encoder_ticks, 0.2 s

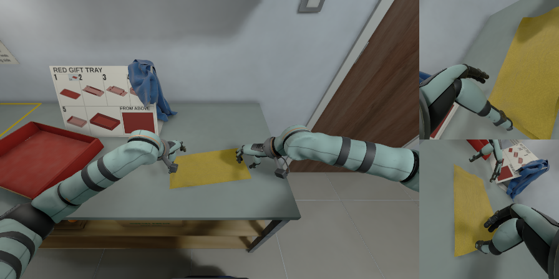R joints 67 66 -67 111 85 -45 17, 505 -128 842, 5 7 -100, 54 83 9, 29, tips 13 18 104, 17 61 105, 4 60 105. L joints 48 42 -38 114 62 -94 68, 523 119 838, 2 0 -100, -94 35 -2, 81, tips 13 11 103, 18 -90 104, 3 -90 105. Torso joints 196. Base. Head 0 36. Camera 178 0 1315, 68 0 -73, 0 -100 0
2814,2796,1284,3314,3014,1541,2243,29,13,18,104,17,61,105,4,60,105,2591,2527,1617,3344,2759,976,2817,81,13,11,103,18,-90,104,3,-90,105,196,0,0,2048,2049,2458

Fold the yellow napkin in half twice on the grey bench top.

2854,2784,1273,3294,3092,1497,2202,30,12,18,104,17,61,106,4,60,105,2625,2536,1622,3303,2829,1031,2684,81,13,11,103,18,-90,104,3,-90,105,196,0,0,2048,2050,2460
